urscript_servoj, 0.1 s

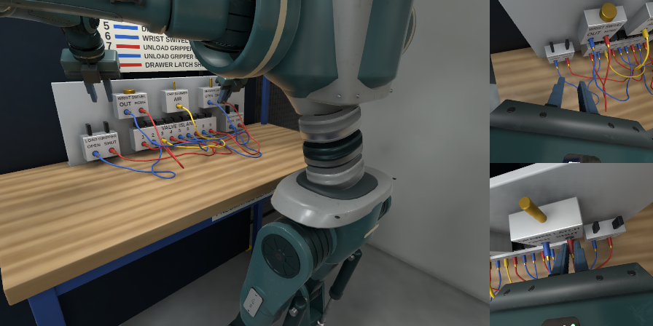R joints 83 42 -92 100 52 -68 66, 583 -180 166, 57 0 -82, 0 -100 0, 11. L joints 103 74 -104 118 81 -55 21, 487 285 228, 50 -24 -83, -43 -90 0, 26. Torso joints 482. Base. Camera -289 499 345, 68 -63 -38, -67 -74 3
servoj([1.4486, 0.7399, -1.6029, 1.7479, 0.9090, -1.1809, 1.1477]) # right
rq_move(229) # right
servoj([1.8052, 1.2988, -1.8230, 2.0514, 1.4137, -0.9640, 0.3699]) # left
rq_move(195) # left
set_torso([0.482])
set_base([0.000, 0.000, 0.0000])

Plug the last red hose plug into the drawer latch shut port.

servoj([1.4480, 0.7191, -1.6177, 1.6934, 0.8802, -1.1338, 1.1432]) # right
rq_move(255) # right
servoj([1.7958, 1.2925, -1.8287, 2.0430, 1.4078, -0.9527, 0.3697]) # left
set_torso([0.486])
set_base([0.000, 0.000, 0.0003])
